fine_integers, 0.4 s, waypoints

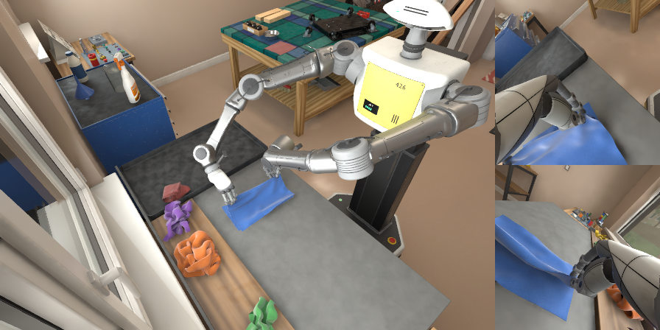R 695 -243 75, 1 23 -97, 3 97 23, 0, tips 18 45 132, 25 59 135, 6 58 134, -11 54 131. L 452 -236 78, 1 21 -98, 3 98 21, 0, tips 17 -41 135, 24 -54 136, 6 -53 136, -11 -52 131. Base. Camera 1027 448 1061, -37 -59 -72, -81 59 -7
69484,-24341,7522,508,31150,3614,0,1771,4456,13248,2453,5865,13521,629,5784,13401,-1092,5375,13135,45241,-23560,7762,528,31147,3277,0,1694,-4125,13496,2425,-5422,13566,627,-5269,13609,-1146,-5153,13127,0,0,0

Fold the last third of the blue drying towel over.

69616,-22676,9277,502,31224,3031,47,1865,6084,12621,2246,4694,13033,612,5372,13205,-1094,5458,13136,45228,-21848,9512,527,31242,2622,0,1988,-6599,12510,2146,-4114,13012,542,-4489,13134,-1146,-5168,13123,-2,-2,2
